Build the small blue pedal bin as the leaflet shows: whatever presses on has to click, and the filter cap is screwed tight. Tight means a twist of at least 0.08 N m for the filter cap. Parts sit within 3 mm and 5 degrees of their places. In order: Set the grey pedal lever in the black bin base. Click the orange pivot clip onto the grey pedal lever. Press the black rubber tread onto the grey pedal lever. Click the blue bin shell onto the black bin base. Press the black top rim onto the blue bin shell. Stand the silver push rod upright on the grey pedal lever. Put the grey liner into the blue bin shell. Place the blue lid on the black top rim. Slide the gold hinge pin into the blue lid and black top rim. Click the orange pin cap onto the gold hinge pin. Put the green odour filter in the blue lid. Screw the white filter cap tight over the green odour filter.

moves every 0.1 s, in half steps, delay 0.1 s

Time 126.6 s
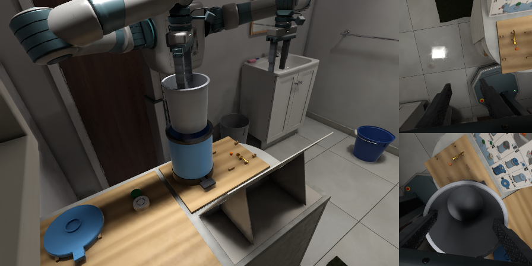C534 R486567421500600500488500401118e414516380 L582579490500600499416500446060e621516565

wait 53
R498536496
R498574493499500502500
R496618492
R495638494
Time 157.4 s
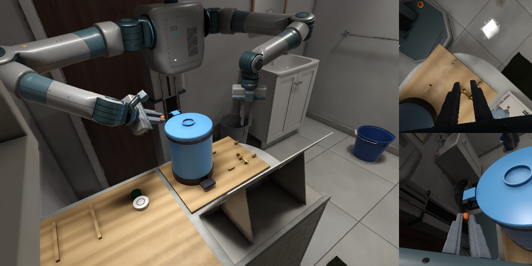C534 R457603435535554576541564435013e356538404 L545624451500600501599500488022e605538506

L451600445497396500500
L463592459497416500500
L477566477498446499500
L488538489498470499500
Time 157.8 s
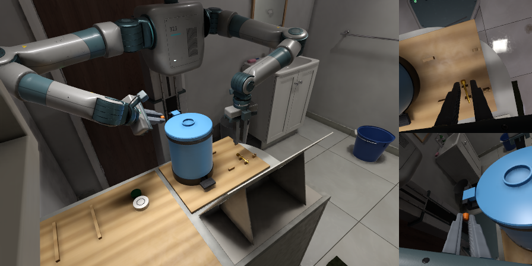C534 R457603435535554576541564436013e356538404 L536642440500600501587500549022e597551496

hold
hold
hold
hold
L496524505497500500508
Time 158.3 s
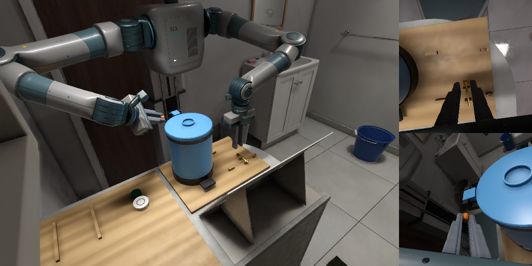C534 R457603435535554576541564436013e356538404 L535645439500600501583500556022e594555495

L494550505
L494568508497500500500
L496564505
L498548506
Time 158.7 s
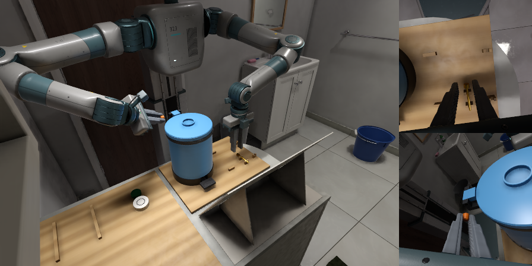C534 R457603435535554576541564436013e356538404 L534651439500600500583500556030e594559495

L501530506
hold
L502506504
L500502503
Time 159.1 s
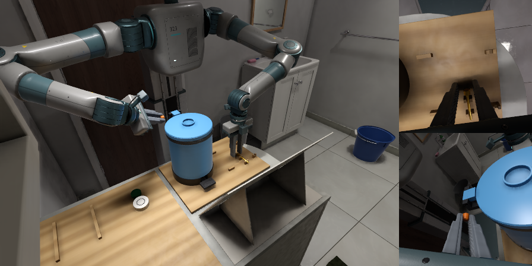C534 R457603435535554576541564436013e356538404 L534657440500600500583500556030e593563496

hold
hold
hold
L500498503500500500470
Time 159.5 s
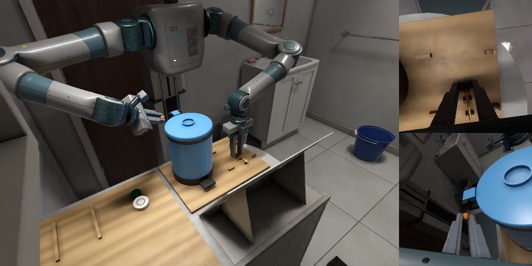C534 R457603435535554576541564436013e356538404 L534658440500600499583500556030e593563496

hold
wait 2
L500492503
L503466502
L504432505500504500500
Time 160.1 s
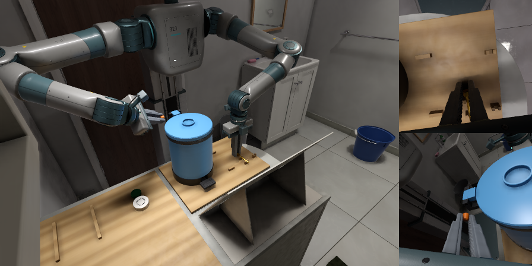C534 R457603435535554576541564436013e356538404 L534658440500600500583500556012e593563496

L498388509500514500500e518426496
L485354516500528500500e519400492
L469334527500546500500
L453330539500564500500
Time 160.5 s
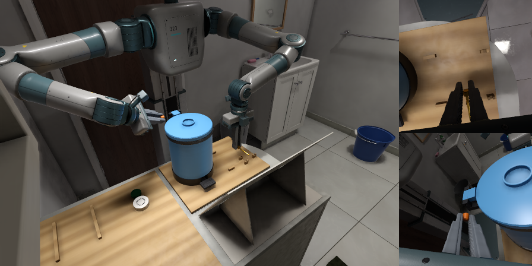C534 R457603435535554576541564436013e356538404 L534647440500600499585501553012e595554496

L436336552501582498500
L425344556501596498500
L414358560501608498500
L407372560503616500500
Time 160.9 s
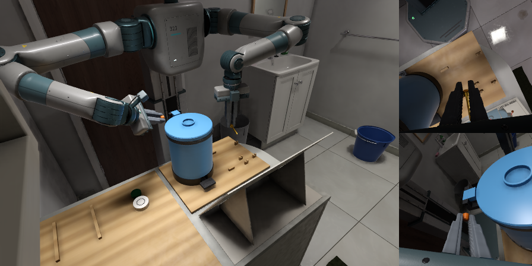C534 R457603435535554577541564436013e356538404 L525619447500600498599500516012e596537493

L398390558503622500500
L391412555503624500500e437440444
L385448546501620498500e426462436
L387484537501608498500
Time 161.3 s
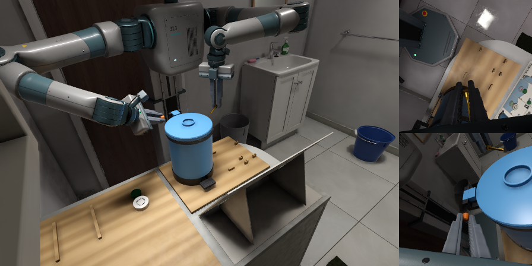C534 R457603435535554576541564436013e356538404 L511601455500600499589500455012e589525487

L404520520500580500500
L428540506502552501500
L457536500
hold
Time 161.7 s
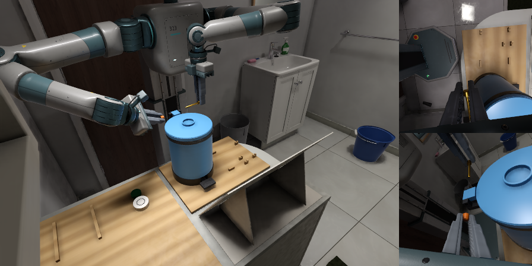C534 R457603435535554576541564436013e356538403 L495601459500600499558499419012e577524477

L492508501
hold
hold
hold
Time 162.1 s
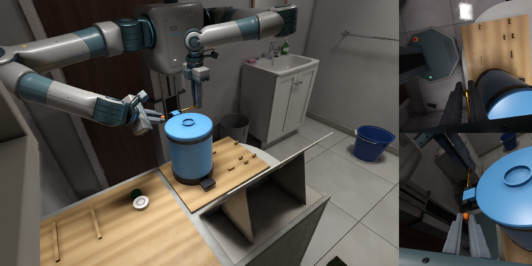C534 R457603435535554576541564436013e356538403 L493604458500600500554500416012e575527476

hold
hold
L497498500
L494500498
hold
